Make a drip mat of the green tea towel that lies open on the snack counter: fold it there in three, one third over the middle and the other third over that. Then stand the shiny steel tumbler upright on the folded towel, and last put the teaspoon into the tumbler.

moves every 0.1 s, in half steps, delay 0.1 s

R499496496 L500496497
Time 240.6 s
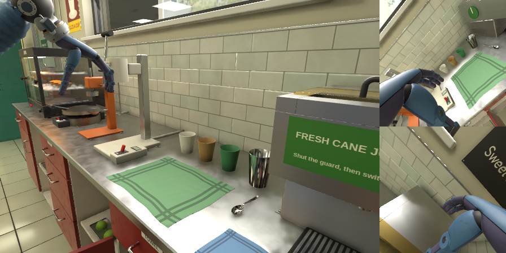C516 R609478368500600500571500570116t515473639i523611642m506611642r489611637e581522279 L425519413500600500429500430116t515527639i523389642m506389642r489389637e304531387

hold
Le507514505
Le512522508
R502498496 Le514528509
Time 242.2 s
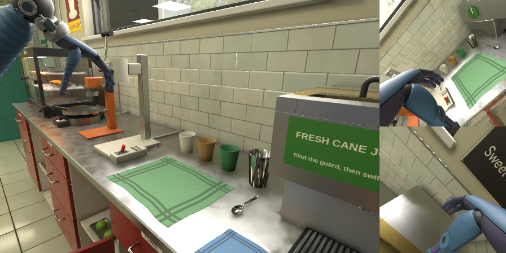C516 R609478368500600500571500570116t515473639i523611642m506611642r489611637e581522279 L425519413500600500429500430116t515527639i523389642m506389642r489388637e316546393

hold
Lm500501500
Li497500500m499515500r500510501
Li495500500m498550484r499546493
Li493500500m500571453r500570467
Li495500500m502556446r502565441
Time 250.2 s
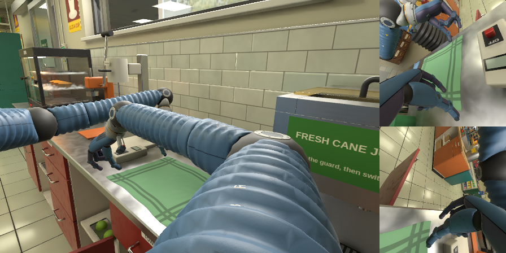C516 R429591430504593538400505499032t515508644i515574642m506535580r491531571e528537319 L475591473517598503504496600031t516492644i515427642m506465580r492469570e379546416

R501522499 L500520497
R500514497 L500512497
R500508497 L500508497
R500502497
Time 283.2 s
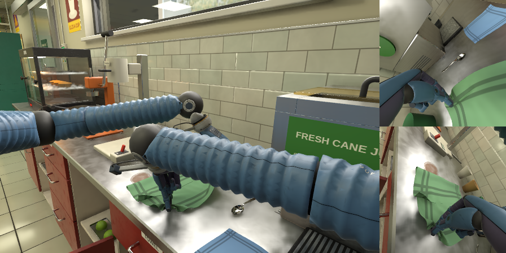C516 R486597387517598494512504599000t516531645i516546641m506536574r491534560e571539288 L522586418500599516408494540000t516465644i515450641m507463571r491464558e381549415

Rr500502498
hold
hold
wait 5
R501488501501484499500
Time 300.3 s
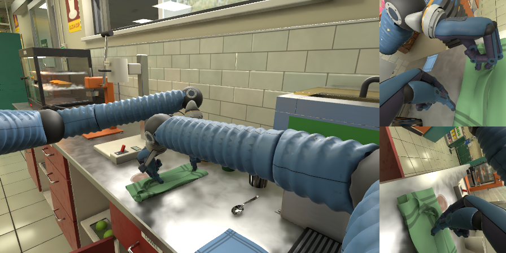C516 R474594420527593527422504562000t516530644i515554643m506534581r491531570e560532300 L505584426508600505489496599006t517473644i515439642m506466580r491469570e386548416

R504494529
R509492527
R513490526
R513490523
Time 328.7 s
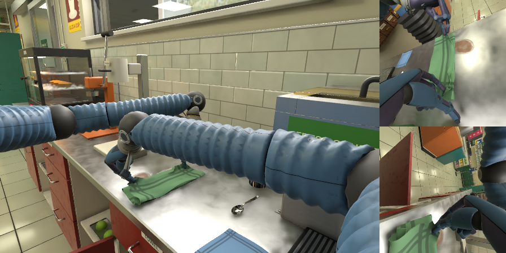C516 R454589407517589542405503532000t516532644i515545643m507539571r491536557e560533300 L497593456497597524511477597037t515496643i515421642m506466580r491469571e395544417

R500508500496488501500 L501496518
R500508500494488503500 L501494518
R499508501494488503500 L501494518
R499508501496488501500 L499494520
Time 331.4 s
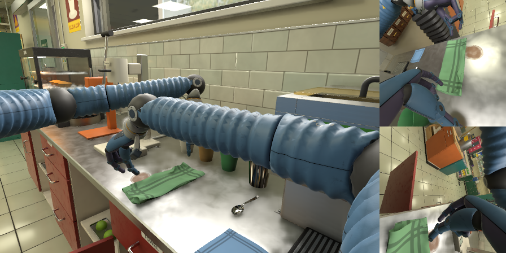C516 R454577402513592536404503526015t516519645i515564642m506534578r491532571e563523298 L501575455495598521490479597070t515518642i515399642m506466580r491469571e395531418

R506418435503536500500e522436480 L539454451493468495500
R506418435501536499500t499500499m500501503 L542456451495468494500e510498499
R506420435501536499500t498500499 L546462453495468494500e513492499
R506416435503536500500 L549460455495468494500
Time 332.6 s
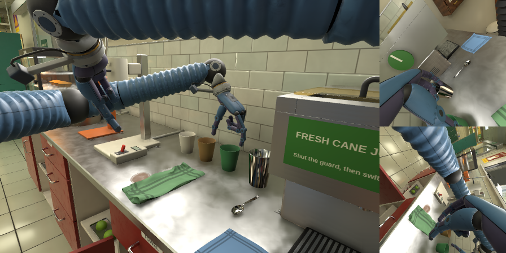C516 R460527362536591521452499588014t516521644i515564642m506535580r491532571e567480285 L537560430496600505426494567070t515518641i515399642m506466580r491469571e411531417

R504472478499512499500 L584496467496468493500
R499488490 L581496470496470493500
L568498473496474496500
L551496478499480496500e533500492
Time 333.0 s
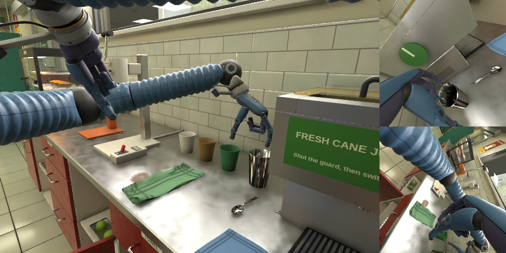C516 R461523358538591517459500591014t516521644i515564642m506535580r491532571e566477285 L555561424499600501413498549070t515518641i515399642m506466580r491469571e421532415

Rt499498499 L526496487500490497500e517498495
Rm500500502 L507494493
hold
L500496497
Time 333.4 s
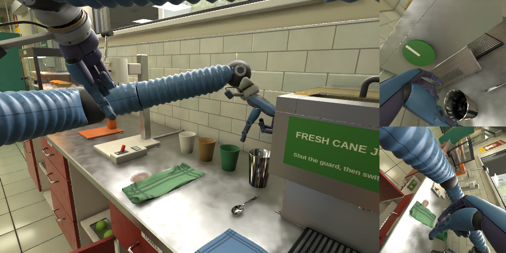C516 R460523358538591517458500591013t517521644i515564642m506535580r491532571e566477285 L560561422500600500410500543070t515518641i515399642m506466580r491469571e422531414

hold
Lt500501500i502498500m500500505
Lt500504499i504495500m499496524
Lt500506498i507492500m498472550
R500496497 Lt500507498i507492500m500437554
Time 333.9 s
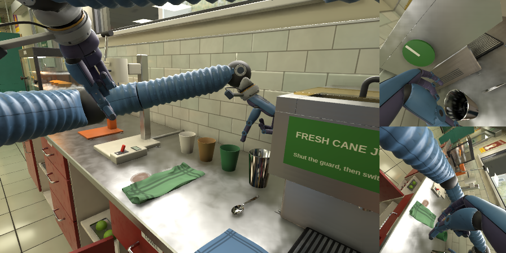C516 R461523358538591517458500591013t517522644i515564642m506535580r491532571e566477285 L560561422500600500410500543075t515521641i518396642m506465596r491469571e423531414

Lm501435536
Lm502452511
Lm501478500
hold
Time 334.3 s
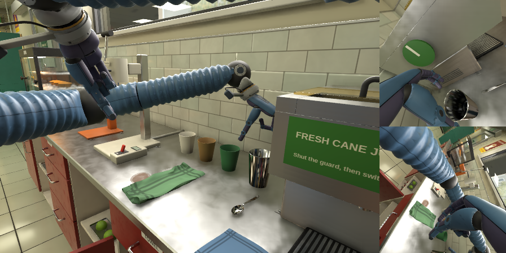C516 R461523359538591517458500591013t517522644i515564642m506535580r491532571e566477285 L560561422500600500410500543116t515527639i523390642m506395643r491469571e422531414

L500498497t501498501i500501500m500503500
L500508497t500495502i500505500m500505500
L501522499t500494502m500505500
L501536501i500504500m500503500
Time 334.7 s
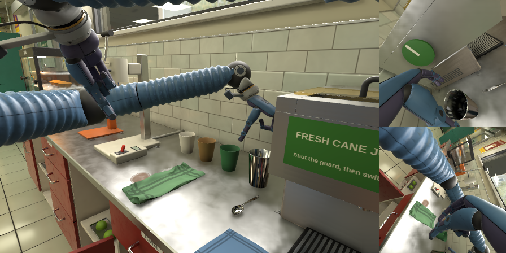C516 R461523359538591517458500591013t517522644i515564642m506535580r491532571e566477285 L560562422500600500410500543114t515523640i523393643m506395642r491469571e422533414

L501544501t500499500i500501500
L500542500t500494502i500504500m500505500r500500498
L501536499t500499500i500502500m500501500r500500499
L500526497t500501500m500499500r500500501e503514497
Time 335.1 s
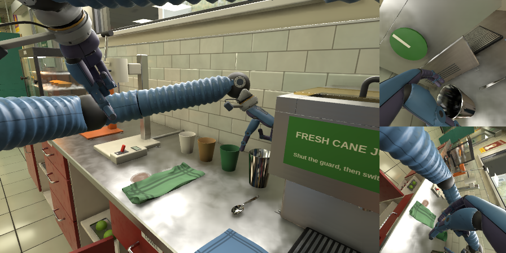C516 R461523359538591517458500591013t517522644i515564642m506535580r491532571e566477285 L560572423500600500410500543105t515518642i523397642m506399642r491469570e422537414

L499520496t500503499r500500501e500512497
L500508497e503506497
hold
hold
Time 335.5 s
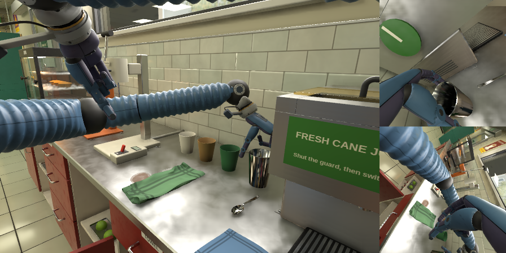C516 R461523359538591517458500591013t517522644i515564642m506535580r491532571e566477285 L560576423500600500410500543108t515520641i523397642m506397642r491469571e422538414

hold
Lt500496500i500503500m500503500
Rt499497498 Lt500495500i500504500m500505500
Rm500500502 Lt500495500i500504500
Lt500496501i500504500m500505500
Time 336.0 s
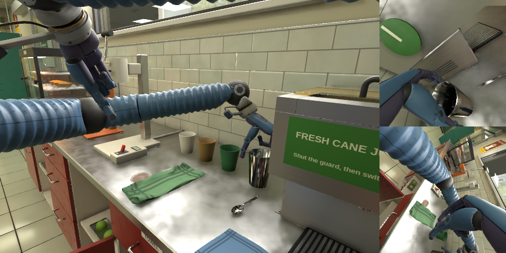C516 R461523359538591517458500591012t517523644i515564642m506535580r491532571e566477285 L560576423500600500410500543100t515516641i523400642m506401642r491469570e422538414

Lt500496502i500504500m500505500
Lt500496501i500504500m500505500
Lt500499501i500504500m500505500
Lt500500499i500504500m500505500
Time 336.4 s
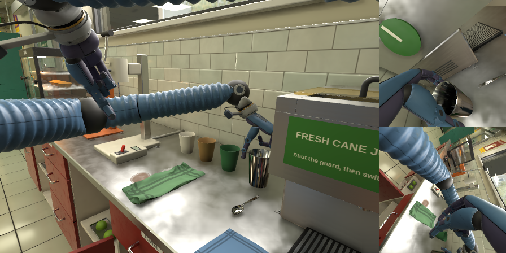C516 R461523359538591517458500591010t517524644i515564642m506535581r491532571e566477285 L560576423500600500410500543090t515511643i523405642m506406642r491469570e422538414

Lt500500501i500504500m500505500
Lt500495499i500504500m500505500
Lt500499501i500505500m500505500
Lt500496498i500505500m500505500
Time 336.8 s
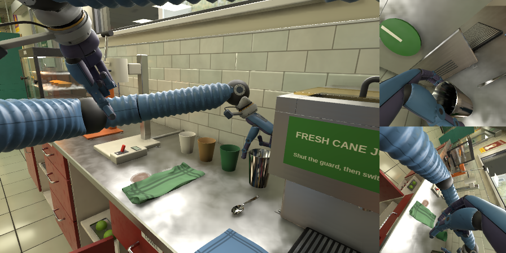C516 R461523359538591517458500591010t517524644i515564642m506535581r491532571e566477285 L560576423500600500410500543086t515512643i523410642m506412642r491469570e422538414

Lt500497502i501500500m500501500
Lt500489504i500503500m500504499r500500498
Lt500481505i500507499m500508498r500500496
Lt500480503i499510499m500511497
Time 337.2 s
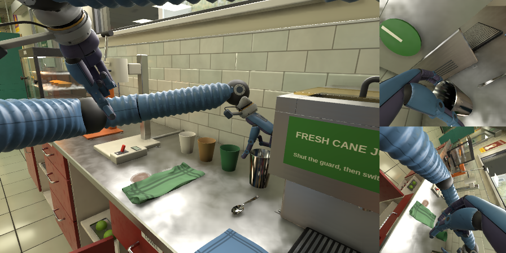C516 R461523359538591517458500591010t517524644i515564642m506535581r491532571e566477285 L560576423500600500410500543082t515508645i524411642m506412642r491469569e422538414

Lt500484503i499510499m500511498r500500496
Lt501483503m500513498r500499496
hold
Lt500487502i499512500r500499497
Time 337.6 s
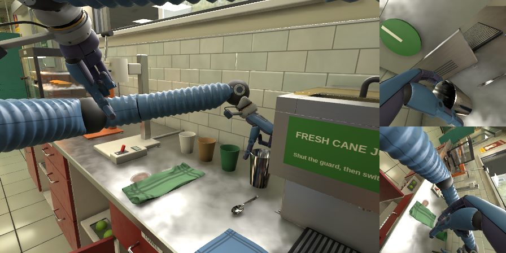C516 R461523359538591517458500591010t517524644i515564642m506535581r491532571e566477285 L560576423500600500410500543081t515506645i524410642m506411642r491468564e422538414

Li499511500r500499497
Rt499494499
Li499511499r500499497
hold
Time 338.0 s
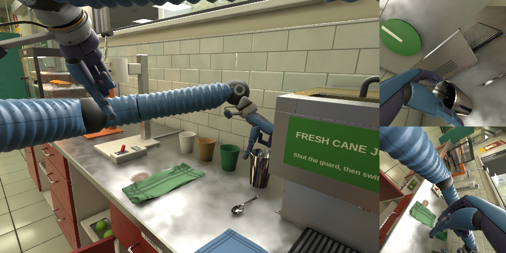C516 R461523359538591517458500591011t517523644i515564642m506535581r491532571e566477285 L560576423500600500410500543081t515507645i524410643m506411642r491467561e422538414

Lr500499498
hold
Rm501500500 Lr500498499
Rm501500500
Rm500500501 L500494497
Rt498497499m499500500 L500488497
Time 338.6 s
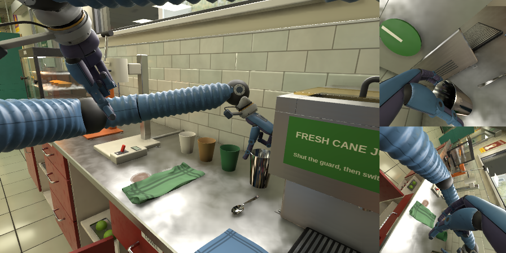C516 R461523359538591517458500591013t517522645i515564642m506535581r491532571e566477285 L560576423500600500410500543081t515507645i524411642m506411642r491464558e422538414

L499474496
L499458496
L486452497
L463456496
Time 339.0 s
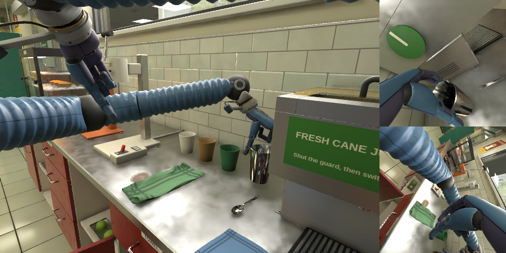C516 R461523359538591517458500591012t516522644i515564642m506535581r491532571e566477285 L559569423500600500410500543081t515507645i524411642m506411642r491464558e421535414

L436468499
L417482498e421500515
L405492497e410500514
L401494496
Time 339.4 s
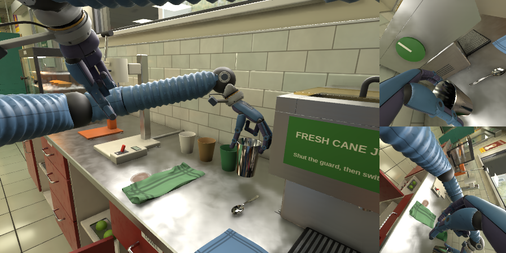C516 R460523359538591517458500591012t516522644i515564642m506535581r491532571e566477285 L543566423500600501410500543081t515507645i524411642m506411642r491464558e405534417

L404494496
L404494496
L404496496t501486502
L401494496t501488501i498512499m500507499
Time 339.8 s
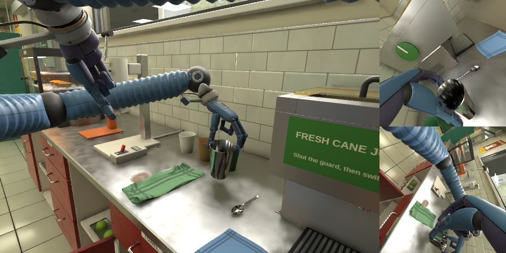C516 R461523359538591517458500591012t516522644i515564642m506535581r491532571e566477285 L522565423500600501410500543059t515495647i523420642m506423640r491464558e384535418

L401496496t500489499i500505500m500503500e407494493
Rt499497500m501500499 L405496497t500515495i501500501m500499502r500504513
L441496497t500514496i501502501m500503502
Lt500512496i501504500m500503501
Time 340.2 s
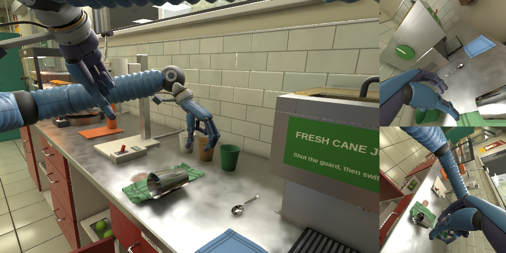C516 R460523359539591517458500591014t516520645i515564642m506534580r491532571e566477285 L504565422500600500410500543064t515502643i523423642m506424642r491468568e366534416

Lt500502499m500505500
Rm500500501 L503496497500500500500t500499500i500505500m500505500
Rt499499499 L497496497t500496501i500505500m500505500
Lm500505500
